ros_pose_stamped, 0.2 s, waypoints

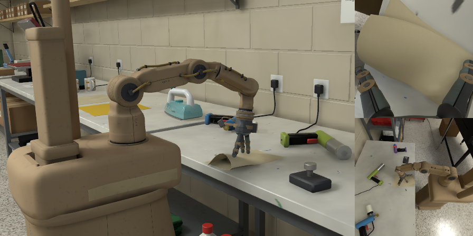R 437 -54 19, -22 -6 -97, 77 60 -21, 106, tips 0 -89 105, 10 88 106, -10 88 106. Camera -465 -1129 445, 51 83 -20, 85 -53 -4
pose: {position: {x: 0.4367, y: -0.0536, z: 0.0188}, orientation: {x: -0.443, y: -0.890, z: 0.074, w: 0.084}}
gripper: {position: 0.1059}
thumb: {thumb_x: 0.0000, thumb_y: -0.0887, thumb_z: 0.1047}
index: {index_x: 0.0097, index_y: 0.0880, index_z: 0.1064}
middle: {middle_x: -0.0097, middle_y: 0.0881, middle_z: 0.1063}

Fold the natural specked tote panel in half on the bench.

pose: {position: {x: 0.4388, y: -0.0504, z: 0.0148}, orientation: {x: -0.454, y: -0.889, z: 0.024, w: 0.059}}
gripper: {position: 0.1049}
thumb: {thumb_x: 0.0000, thumb_y: -0.0816, thumb_z: 0.1094}
index: {index_x: 0.0097, index_y: 0.0808, index_z: 0.1112}
middle: {middle_x: -0.0097, middle_y: 0.0813, middle_z: 0.1107}
